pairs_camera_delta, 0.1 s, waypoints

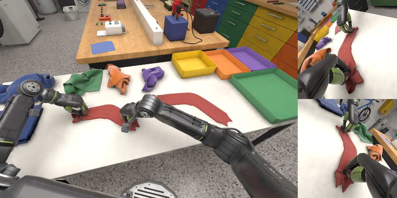R -93 112 608, -1 66 76, -79 -46 39, 0, tips 14 57 117, 21 49 124, 3 50 124, -12 48 122, -28 50 109. L -344 77 637, 0 65 76, -95 23 -20, 0, tips 15 -51 119, 19 -55 125, 5 -48 122, -12 -49 122, -27 -51 110. Base. Head 11 49. Camera 547, 0 -66 -75

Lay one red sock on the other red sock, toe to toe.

R: position x=+1 y=+2 z=+2 rotation rx=-0.1 ry=-0.2 rz=-0.4 thumb thumb_x=+1 thumb_y=-12 thumb_z=+7 index index_x=+0 index_y=-1 index_z=+1 middle middle_x=+1 middle_y=-4 middle_z=+1 ring ring_x=+0 ring_y=-1 ring_z=+0 little little_x=+0 little_y=-1 little_z=+0 | L: position x=+0 y=+3 z=+3 rotation rx=-0.1 ry=-0.3 rz=+0.1 thumb thumb_x=+5 thumb_y=-21 thumb_z=-12 index index_x=+1 index_y=+20 index_z=-9 middle middle_x=+0 middle_y=+2 middle_z=-1 ring ring_x=+0 ring_y=+0 ring_z=+0 little little_x=-1 little_y=-1 little_z=+0
